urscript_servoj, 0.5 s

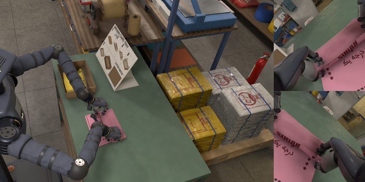R joints 80 41 -102 101 42 -54 70, 586 -133 856, 2 3 -100, 99 17 2, 18, tips 15 23 124, 24 55 125, 7 55 125, -10 40 66, -21 39 60. L joints 87 28 -111 101 41 -62 93, 570 72 856, 3 -3 -100, -100 1 -3, 16, tips 14 -25 124, 24 -55 126, 6 -57 125, -10 -40 66, -21 -39 60. Torso joints 685. Base. Camera 245 -1033 2270, 31 62 -72, 93 -34 11
servoj([1.4027, 0.7076, -1.7756, 1.7551, 0.7417, -0.9341, 1.2257]) # right
rq_move(208) # right
set_thumb([0.015, 0.023, 0.124]) # right
set_index([0.024, 0.055, 0.125]) # right
set_middle([0.007, 0.055, 0.125]) # right
set_ring([-0.010, 0.040, 0.066]) # right
set_little([-0.021, 0.039, 0.060]) # right
servoj([1.5238, 0.4940, -1.9448, 1.7688, 0.7117, -1.0875, 1.6226]) # left
rq_move(212) # left
set_thumb([0.014, -0.025, 0.124]) # left
set_index([0.024, -0.055, 0.126]) # left
set_middle([0.006, -0.057, 0.125]) # left
set_ring([-0.010, -0.040, 0.066]) # left
set_little([-0.021, -0.039, 0.060]) # left
set_torso([0.685])
set_base([0.000, 0.000, 0.0000])

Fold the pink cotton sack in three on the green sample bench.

servoj([1.3877, 0.7030, -1.7773, 1.7402, 0.7235, -0.9262, 1.2369]) # right
rq_move(254) # right
set_thumb([0.016, 0.031, 0.124]) # right
set_index([0.023, 0.049, 0.125]) # right
set_middle([0.006, 0.051, 0.124]) # right
set_little([-0.021, 0.039, 0.059]) # right
servoj([1.5124, 0.4920, -1.9485, 1.7559, 0.7020, -1.0768, 1.6228]) # left
rq_move(255) # left
set_thumb([0.015, -0.033, 0.124]) # left
set_index([0.024, -0.049, 0.125]) # left
set_middle([0.007, -0.052, 0.124]) # left
set_little([-0.021, -0.039, 0.059]) # left
set_base([0.000, 0.000, -0.0003])
